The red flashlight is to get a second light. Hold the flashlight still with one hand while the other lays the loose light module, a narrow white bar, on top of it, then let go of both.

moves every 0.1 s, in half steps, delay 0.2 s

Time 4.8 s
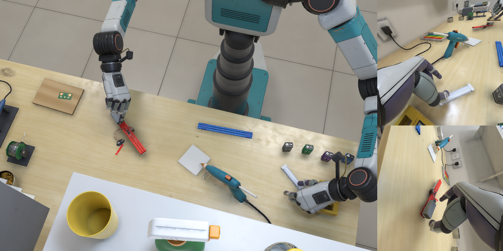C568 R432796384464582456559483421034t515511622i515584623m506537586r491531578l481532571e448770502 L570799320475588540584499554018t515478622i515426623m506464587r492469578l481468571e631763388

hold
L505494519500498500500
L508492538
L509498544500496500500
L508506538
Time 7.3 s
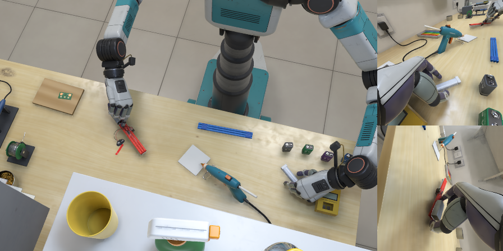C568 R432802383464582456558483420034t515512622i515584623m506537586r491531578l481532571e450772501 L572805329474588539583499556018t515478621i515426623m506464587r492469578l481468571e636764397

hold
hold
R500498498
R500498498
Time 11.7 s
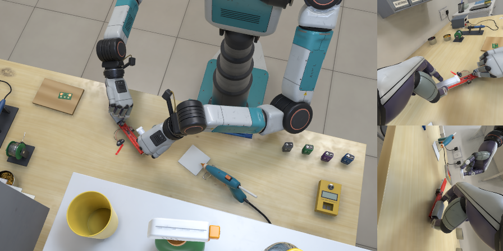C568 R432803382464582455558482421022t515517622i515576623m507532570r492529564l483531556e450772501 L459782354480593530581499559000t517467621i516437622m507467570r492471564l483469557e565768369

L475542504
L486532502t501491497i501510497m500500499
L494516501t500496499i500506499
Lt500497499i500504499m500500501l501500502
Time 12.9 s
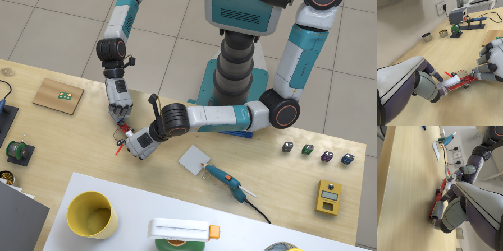C568 R432803382464582455558482421022t515517622i514576623m507532570r492528564l483531556e450772501 L450795357481594528581499559001t517469622i516438622m507467573r492471566l483469559e558771374

L500508502498500500500
L500508500
L500508500
L500506500
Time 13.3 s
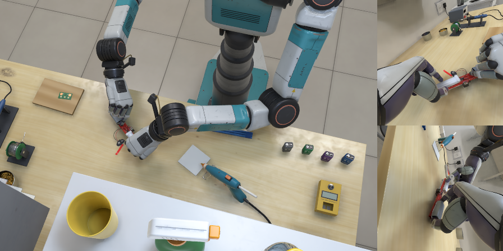C568 R432803382464582455558482421022t515517622i514576623m507532570r492528564l483531556e450772501 L450797357481595526580499560001t517469622i516438622m507467573r492471566l483469559e558772375

L502504500
L502504500
L502506500
R500500500500500500500 L500498500
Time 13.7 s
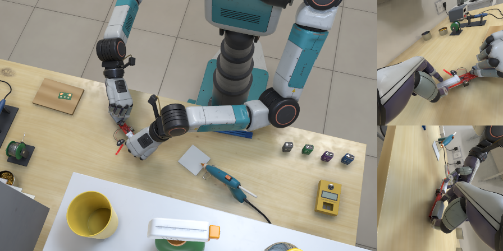C568 R432803382464582455558482421022t514517622i514576623m507532570r492528564l483531556e450772501 L450798357481595526580499560001t517469622i516438622m507467573r492471566l483469559e558772375

Lt500491498i501506499m500500501
hold
R500500502 Lr499500498
Lm500500499
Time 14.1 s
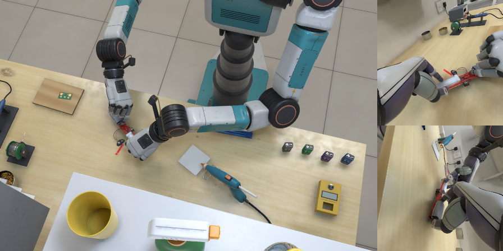C568 R432802382464582455558482421022t514517622i515576623m507532570r492528564l483531556e450771501 L450798357481595526580499560001t517469622i516438622m507468573r492471566l483469559e558772375

R500500500 L500500500
R500500498 L502500500t500494498i501505499
Lt500498500i500502500m500500501r500500499l501500500
L500500500498500500500t500501500i500499500m500500501r501500500l501500500
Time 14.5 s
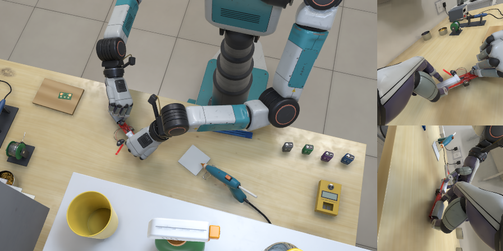C568 R432802383464582455558482421022t514517622i515576623m507532570r492528564l483531556e450771501 L450798357481595526580499560001t517469623i516438622m507467573r492471566l483469559e558772376

R500500502 L498500502r501500500l501500500
Li500499500r499500500l500500501
Lt500501500i500499500r499500500
Rt501512498i501488499 Lt500503500i499497501
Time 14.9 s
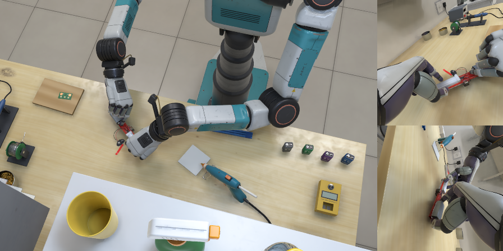C568 R432802382464582455558482421022t514517622i515576623m507532570r492528564l483531556e450771501 L450798357481595525580500560003t517470623i516436622m507467573r493471566l483469558e558772375

R500498502t500504500i500496500r500500499l500500501 L502500502498500498500t499507499i499494500m500499503r500500503l500500502
R500496502t500499500i500501500r500499500l500499500 L502496502t499508499i500491500m500500506r500500505l500499505
Rr499500500l501500500 L500484502t499505499i500493500m500500507r500500505l500499508
Rt500499500i500501500r500501500l501500500 L500470502t499502500m500500506r500500505l500499505
Rr500501500 L504456503m500499503r500499503l499499504
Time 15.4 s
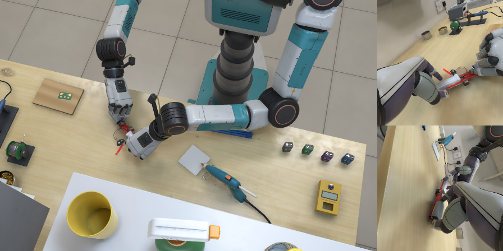C568 R432802382464582455558482421024t514516622i515577623m507532570r492528564l482530556e450771501 L450798357483595525580499560012t516476622i515431623m507467576r492471569l483469561e558772375

R500494500t500497500i500502500 L512444502t499500500m500499503r499499503l500499502
R500484502i500502500 L534438491m500499503r499498504l500499505
R499472504t500499500i500501500 L553436482m499499503r500499502l500500502
R499458508t500497500i500505500m500501508r500500503l500501505 L558446479m499499502r500499502l500500502
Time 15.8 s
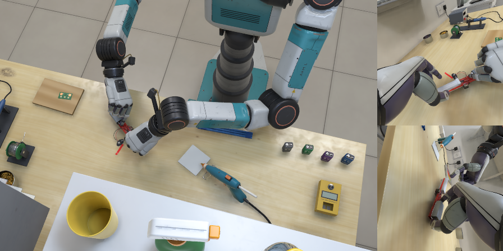C568 R432802382464582455558482421026t514514622i515578623m507532570r492529565l483530556e450771501 L451789358482595525580500560016t516478622i515427623m507466582r492470575l482468567e557770373

R494446513t501496500i500506500m500501511r500499506l500499507 L550462479m500499502l500500501
R489436533m500503513r499501509l500501509e488472524 L530480487m500498501l500500502
R486430550m500501503l500501505e497462542 Lm500498501
R484444560m500501503l500501503 Lm500499501
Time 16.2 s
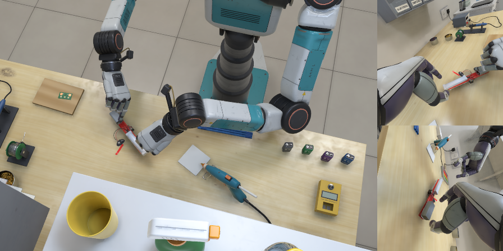C568 R431793384464582455558482421032t514511622i515584623m507532577r492529568l483530560e447769502 L463777353482595525580500560017t515478622i515427623m506465585r491469578l482468569e565768368

R487466557m500501503r500501503l500501502
R493484533m500501503r500501503l500501502
Rm499501503l500501502
Rm499501502r500501502l500501504
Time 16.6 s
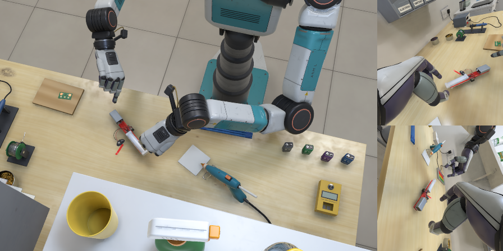C568 R428781396464582455558482421036t515509622i515585623m507534583r491530575l482531565e448760513 L464777353482595525580499560018t515478622i515427623m506464587r491469578l481468571e566767368

Rm500501502
Rm500501501l500500503
R500500502m500501501
Rl500500501
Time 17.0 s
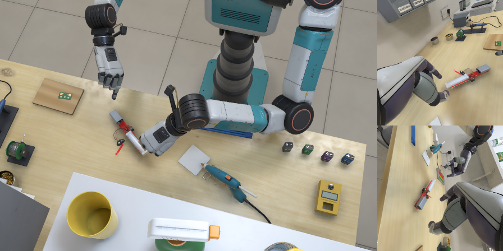C568 R428780397464582455558482421037t515509622i515586623m506535586r491531578l482532569e449759514 L464777353482595525580499560018t515478622i515427623m506464587r491469579l481468571e566767368

hold
hold
hold
hold
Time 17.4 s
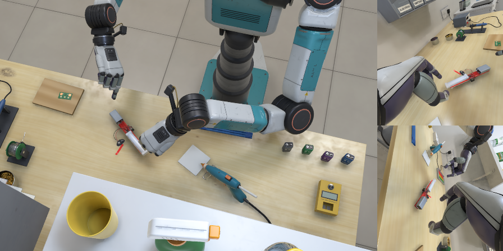C568 R428781397464582455558482421037t515508622i515586623m506536587r491531579l482532570e449759514 L464777353482595525580499560018t515478622i515427623m506464587r491469579l481468571e566767368

hold
hold
hold
hold
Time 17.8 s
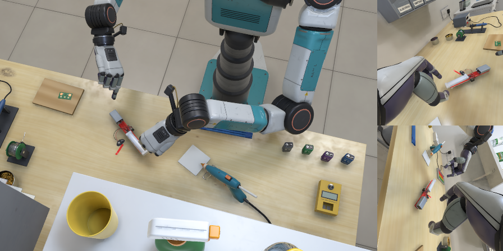C568 R428781397464582455558482421037t515508622i515586623m506536587r491531579l482532570e449759514 L464777353482595525580499560018t515478622i515427623m506464587r491469579l481468571e566767368

done
